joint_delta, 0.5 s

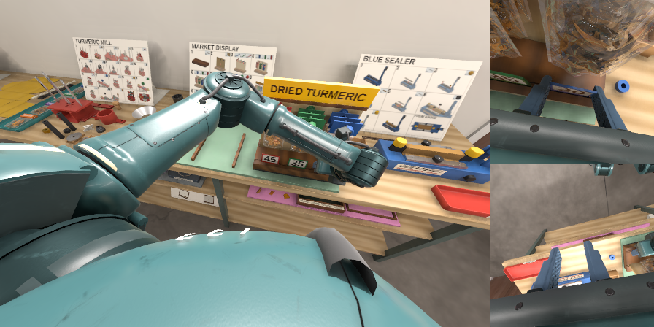R joints 130 70 -96 108 -66 115 32, 357 -346 332, 0 0 -100, -18 98 0, 34. L joints 89 -3 -107 87 49 -85 109, 514 -65 73, 64 13 -76, 20 -98 0, 59. Torso joints 353. Base. Head 25 49. Camera 100 33 478, 59 27 -76, 42 -91 0

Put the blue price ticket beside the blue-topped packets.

L500500500500500500500515 B500500500 E501500
